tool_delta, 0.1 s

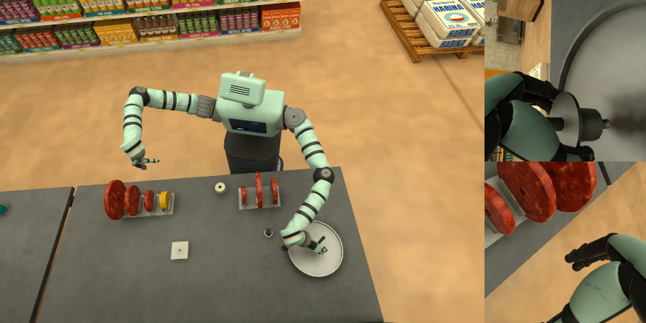R -491 986 593, 37 88 29, -92 39 -1, 81, tips 13 -10 103, 18 89 104, 3 89 105. L 250 1193 270, 30 88 37, -80 2 60, 42, tips 13 -16 104, 20 -77 106, 6 -64 105. Base. Camera 2051, -6 86 51, 100 6 0

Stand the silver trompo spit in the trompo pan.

R500500500t500500500 L500501499500499500485t499489499i500501500m500509498 B500500500
